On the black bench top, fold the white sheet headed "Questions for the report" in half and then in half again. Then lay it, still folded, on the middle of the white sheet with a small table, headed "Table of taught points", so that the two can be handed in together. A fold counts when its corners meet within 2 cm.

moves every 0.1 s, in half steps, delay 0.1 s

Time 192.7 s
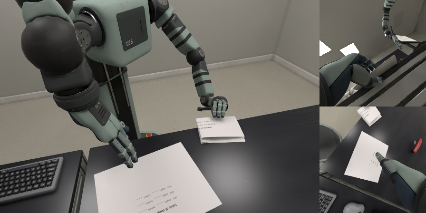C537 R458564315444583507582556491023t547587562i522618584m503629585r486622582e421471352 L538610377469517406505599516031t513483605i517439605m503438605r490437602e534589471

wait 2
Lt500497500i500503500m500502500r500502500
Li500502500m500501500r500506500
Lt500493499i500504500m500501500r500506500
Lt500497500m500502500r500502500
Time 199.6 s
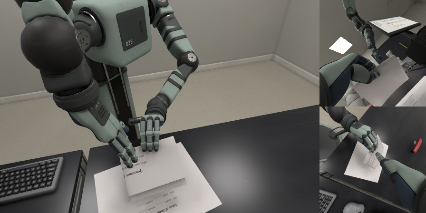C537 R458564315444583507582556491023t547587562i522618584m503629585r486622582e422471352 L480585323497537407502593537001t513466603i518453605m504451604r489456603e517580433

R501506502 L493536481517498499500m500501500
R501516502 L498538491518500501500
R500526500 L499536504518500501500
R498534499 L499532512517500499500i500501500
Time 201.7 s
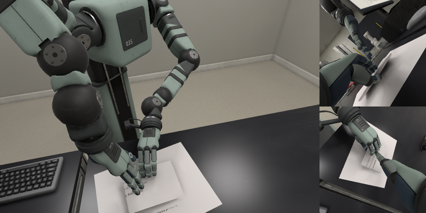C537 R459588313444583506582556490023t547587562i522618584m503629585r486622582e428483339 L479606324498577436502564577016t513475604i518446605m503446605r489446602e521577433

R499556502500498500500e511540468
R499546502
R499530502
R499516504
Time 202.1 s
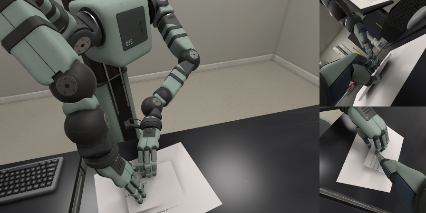C537 R459599313444582506582557491023t547587562i522618584m503629585r486622582e430489334 L479606324498577436502564577016t513475604i518446605m503446605r489446602e521577433

R499508504
R499504504
Rm500500501
hold
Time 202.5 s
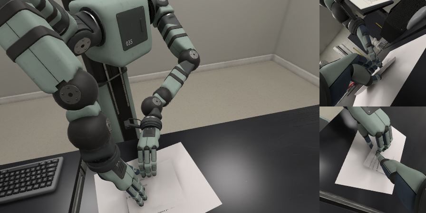C537 R459601313444583506582556491023t547587562i522618584m503629585r486622582e430490333 L479606324498577436502564577016t513475604i518446605m503446605r489446602e521577433

hold
hold
Rm501500500 L502498509t500501500
L501496517t500502500i500499500m500498500r500499500
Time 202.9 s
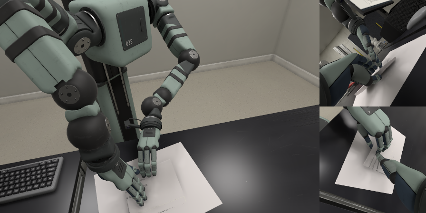C537 R459601313445583506583556491023t547587562i522618584m503629586r486622582e430490333 L479606324498577436502564577016t513475604i518446605m503446605r489446602e521577433

L503494528
L502492538t500502500i500498500m500498500r500498500
L503488542t500503500i500497500m500497500r500497500
L502478544t500502500m500498500
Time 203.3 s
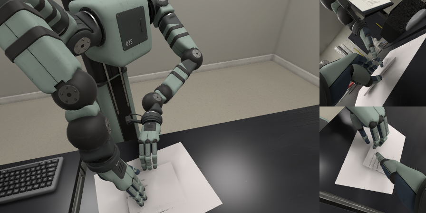C537 R459601313445583506583556491023t547587562i522618584m504629586r486622582e430490333 L480604331498577436502564577021t512477604i518444605m503444605r489444602e526577437

L502466552t500505500i500495500m500495500r500495500e533500530
L503454563t500502500i500498500m500498500r500498500e536500535
L502446573t500504500i500496500m500496500r500496500e542494537
L501446577t500502500i500499500m500499500r500499500e540490534
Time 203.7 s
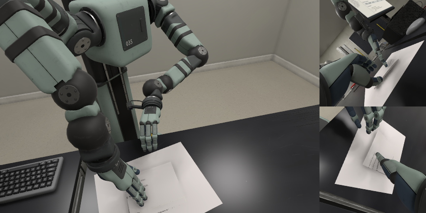C537 R459601313445583506583556491023t547587562i522618584m504629586r486622582e430490333 L480596343498577436502564577028t512481604i518440605m503440605r489440602e534577444

Rm500500499 L501456565t500505500i500495500m500496500r500495500e531490529
L502468546t500505500i500495500m500495500r500495500e521494520
L501482525
hold
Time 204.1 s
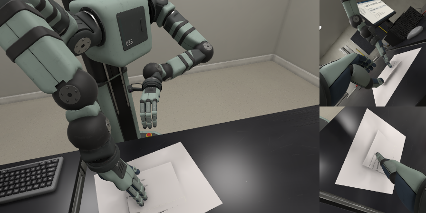C537 R459601313444583506582556491024t547587562i522618584m504629585r486622582e430490333 L481589353498577436502564577038t512486604i518435605m503435605r489434602e539576448

hold
Rm500499501
R499498502 L499498502498502499500
R499494502
R499488502
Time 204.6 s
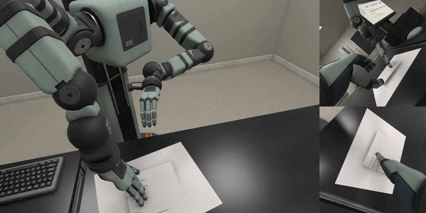C537 R459601313444583506582556491023t547587562i522618584m504629585r486622582e430490333 L481589353498576435503565576040t512487604i518434605m503434605r489434602e539575448

R499474504m500499501
R499460504499502502500m500500501
R499438502
R501420502m500501500 L499500504
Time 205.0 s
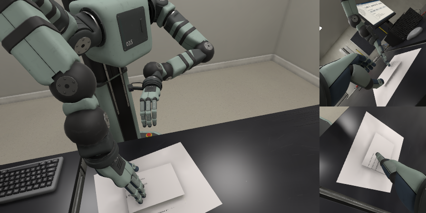C537 R458595313444582506582557490023t547587562i522618584m504629586r486622582e429485337 L481589353498576435503565576040t512487604i518434605m503434605r489434602e539575448

R501408502
R499408502502500501500
R499424502m500501499
R499450502
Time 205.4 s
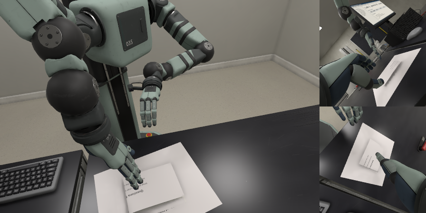C537 R459576313444582506582557491024t547587562i522618584m504629585r485622582e425476346 L481589353498576435503565576040t512487604i518434605m503434605r489434602e539575449

R499474502500500500500
hold
hold
hold
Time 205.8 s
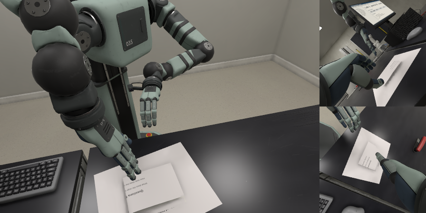C537 R459572313444582507582557491024t547587562i522618584m504630584r486622582e424475348 L481589353498576435503565576040t512487604i518434605m503434605r489434602e539575448

R501494504 L504494509500498500500t500502500i500498500m500499500r500498500
R501490504 L510488517
R499484502 L518482526500496500500t500505500i500495500m500495500r500495500
R499480502 L524478532500494500500t500501500i500499500m500499500r500499500
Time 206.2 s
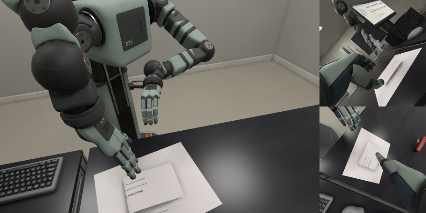C537 R459570313444582507582557491024t547587562i522618584m504630584r486622582e424474348 L483587356499576435501565576044t512489604i518432605m503432605r489431602e541574450

R499478504 L527476537500492500500t501504500i500497500m500496500r500497500e516496525
R499476504 L527474537500492500500t501502500i500499500m500499500r500499500e515498527
R499474502 L529474537500492500500t500505500i500496500m500495500r500496500e517494528
R499474502 L529476537500494500500t500501500i500499500m500499500r500499500e518492526
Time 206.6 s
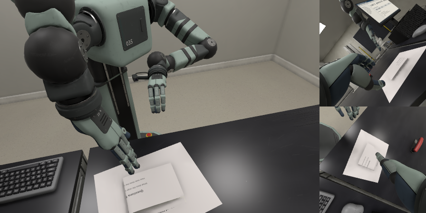C537 R459566313444582507582557491024t547587562i522618584m504630584r486622582e423472351 L489582363502577436497564576050t513492604i518429605m503429605r489429602e544573455

R501474502 L529476539500494500500t500504500i500496500m500496500r500496500
R501474504 L527474537501494498500t500501500i500499500m500499500r500499500
R499476504 L527474537501492498500t500504500i500496500m500496500r500496500
R499480502 L526476534498492499500t500501500i500499500m500499500r500499500
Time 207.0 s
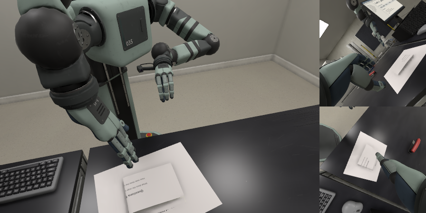C537 R459561313444582507582557491024t547587562i522618584m504630584r486622582e423470353 L495576370506577436494564576056t513495604i518426605m503426605r489426602e548571460

R499484502 L519482528t500504500i500496500m500496500r500496500
R499486502 L513488520500496500500t500507500i500494500m500494500r500494500
L507492512t500510500i500492500m500491500r500491500
Lt500511499i500490499m500489500r500490500
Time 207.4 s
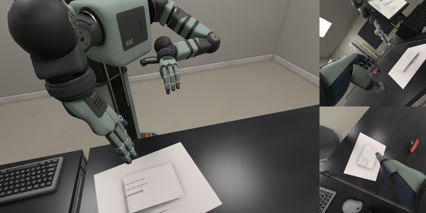C537 R459558313444582507582557491024t547587562i522618584m504630584r486622582e423470354 L499574374507577436491564576070t512502604i518419606m503419605r489419602e548572463

Lt500508499i500492499m500491500
Li500495499r500494500
hold
hold
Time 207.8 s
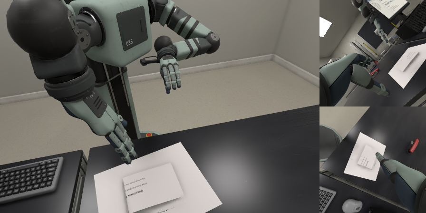C537 R459558313444582507582557491024t547587562i522618584m504630584r486622582e423470354 L499574374507577436491564576080t512510603i518412605m503411605r489410602e549571463

hold
hold
hold
hold
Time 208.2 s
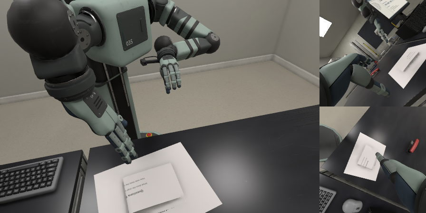C537 R459558313444582507582557491024t547587562i522618584m504630584r486622582e423470354 L499574374507577436491564576080t512510603i518413605m503411605r489410602e548571463

hold
hold
hold
hold
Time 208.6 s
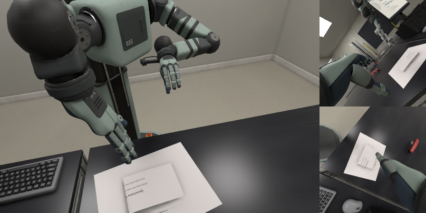C537 R459558313444582507582557491024t547587562i522618584m504630584r486622582e423470354 L499574374507577436491564576080t512510603i518413605m503411605r489410602e548571463

done
